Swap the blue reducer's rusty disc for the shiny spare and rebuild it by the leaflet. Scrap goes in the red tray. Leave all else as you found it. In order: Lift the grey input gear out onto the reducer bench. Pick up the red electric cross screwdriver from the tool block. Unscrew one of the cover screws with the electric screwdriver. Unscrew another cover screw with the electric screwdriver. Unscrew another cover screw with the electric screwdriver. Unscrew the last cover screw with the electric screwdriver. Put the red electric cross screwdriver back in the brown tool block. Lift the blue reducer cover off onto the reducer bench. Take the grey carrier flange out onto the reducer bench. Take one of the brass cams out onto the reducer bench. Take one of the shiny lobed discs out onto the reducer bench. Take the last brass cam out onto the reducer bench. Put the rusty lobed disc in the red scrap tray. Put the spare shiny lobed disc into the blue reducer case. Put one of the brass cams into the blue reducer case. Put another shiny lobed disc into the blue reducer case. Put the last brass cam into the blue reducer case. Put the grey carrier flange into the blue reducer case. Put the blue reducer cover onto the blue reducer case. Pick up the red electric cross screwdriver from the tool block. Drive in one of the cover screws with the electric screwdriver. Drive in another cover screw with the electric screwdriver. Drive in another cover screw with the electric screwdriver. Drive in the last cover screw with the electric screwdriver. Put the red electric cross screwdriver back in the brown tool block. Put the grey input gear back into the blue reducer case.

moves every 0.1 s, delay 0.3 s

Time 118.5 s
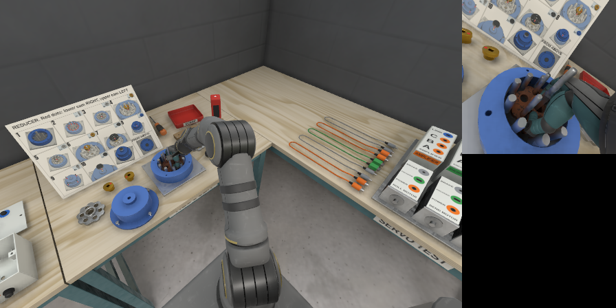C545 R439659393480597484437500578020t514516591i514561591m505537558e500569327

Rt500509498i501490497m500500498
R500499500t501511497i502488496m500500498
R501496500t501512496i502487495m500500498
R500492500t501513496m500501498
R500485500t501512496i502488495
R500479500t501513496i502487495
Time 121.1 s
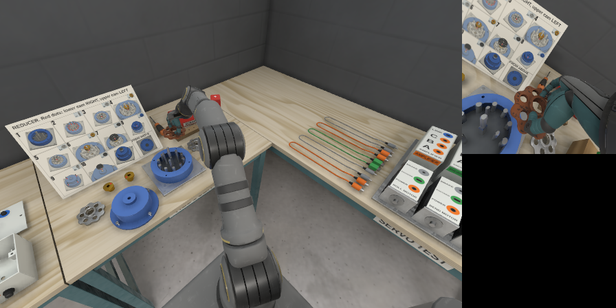C545 R442631412480597484437500578021t514516591i514561592m505538553e496572329

B503499500
B512495500
B524489500
B537483499
B548479499
B555476499
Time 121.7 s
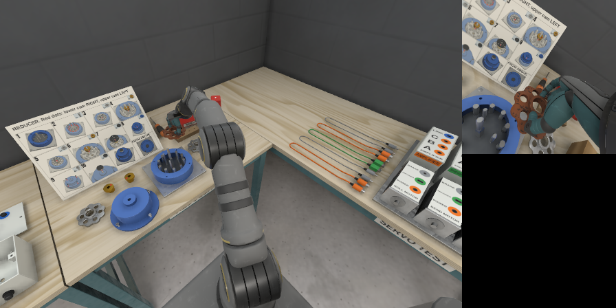C545 R441630414480597484437500578021t514516591i514561592m505538553e496572330

B558474499
B559473499
B556475500
B549478500
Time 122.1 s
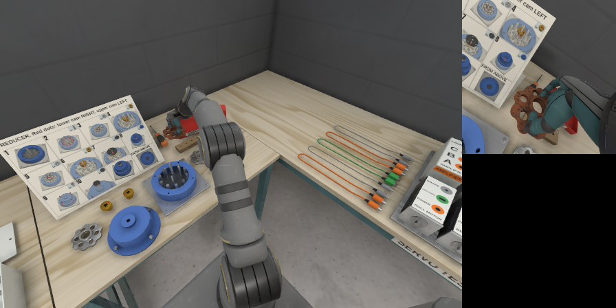C545 R440630414480597484437500578021t514516591i514561592m505538553e496571328

B539483499
B528488499
B515494500
hold
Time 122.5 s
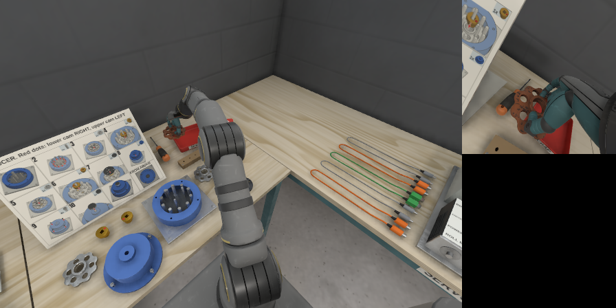C545 R440634415480597484438500578021t514516591i514561592m505538553e494575329

hold
hold
hold
hold
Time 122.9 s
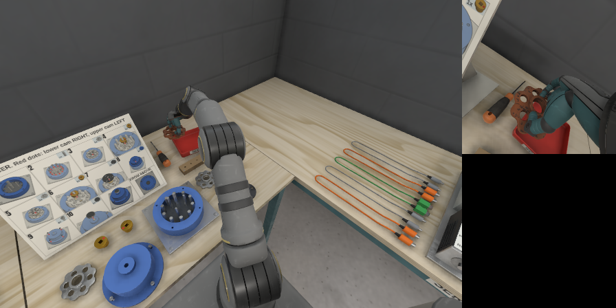C546 R443632411480597484438500578021t514516591i514561592m505538553e497573327

hold
R501498502500502500500
R502498504500504500500
R504500508500508500500
R506503511500512500500
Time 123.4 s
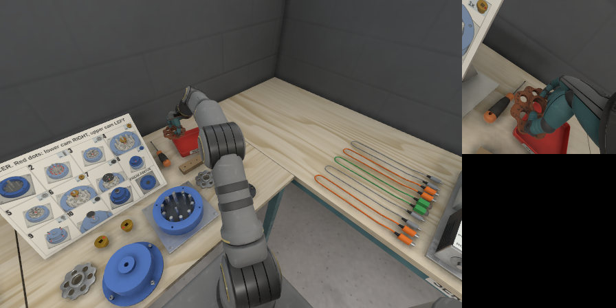C546 R443632412480597484438500578021t514516591i514561592m505538553e497573328

R508508515500516500500
R508513516500519500500
R509517517501521500500
R508520516501522500500
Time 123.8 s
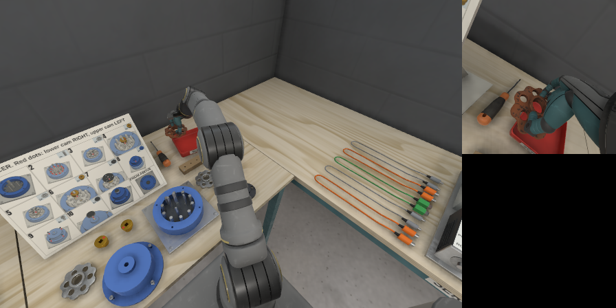C546 R444632415478597486446500584021t514516591i514561592m505538553e496573328

R509522517500522500500
R508523517500522499500
R508524517500521499500
R508524516500521499500
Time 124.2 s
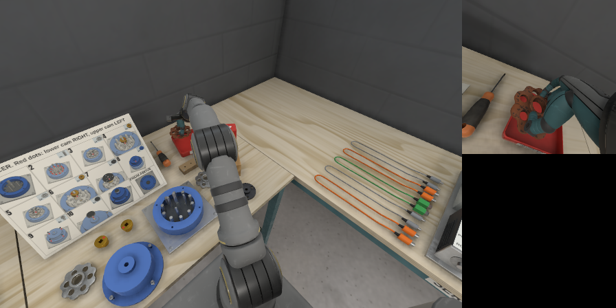C546 R447639421476597492469500595021t514516591i514561592m505538553e493574328

R508522516501520500500
R507518515501518500500
R506513512501513500500
R504508508500509500500
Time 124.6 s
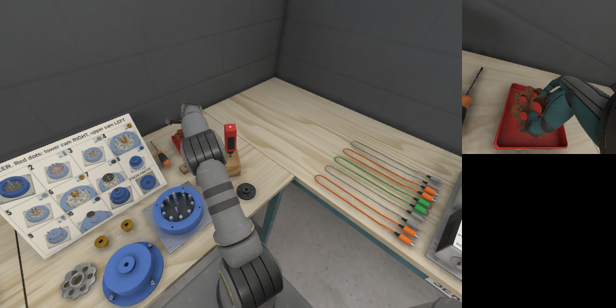C546 R450647427475597498494501600021t514516591i514561592m505538553e487580329

R503503505
hold
hold
hold
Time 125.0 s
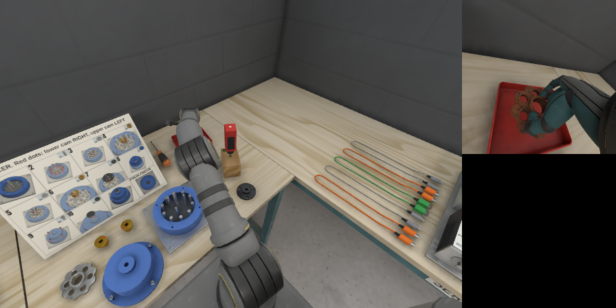C546 R452652431475597502509500600021t514516591i514561592m505538553e482585331

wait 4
R501498500
hold
hold
R503502499
R505506498500501499500
R508514497
R509520496
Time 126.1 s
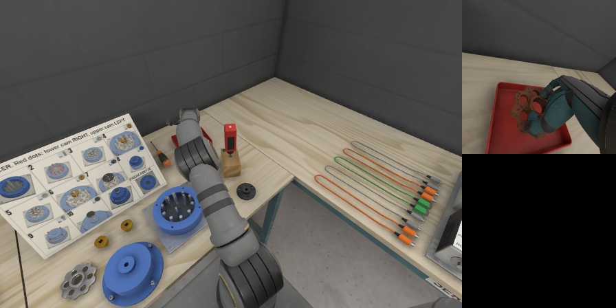C546 R452652432475597502510500600021t514516591i514561592m505538553e482586331

R507524497500501500500
R504524498
R502519499
R501513500
